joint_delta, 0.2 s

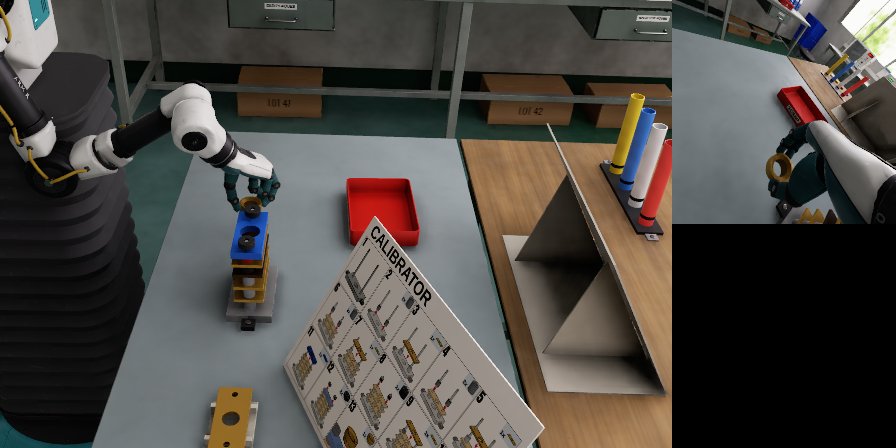R joints 10 -6 113 12 -91 -27, 459 -149 900, 0 0 -100, 86 50 0, 36, tips 15 19 124, 24 70 125, 6 71 125, -10 42 56, -22 42 51. Torso joints 400. Base. Camera 593 -1308 1683, 2 81 -58, 100 -1 3

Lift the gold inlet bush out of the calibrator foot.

R513501435537532436485t501515497i499493499m500493498r500500500l500500500 B500500500
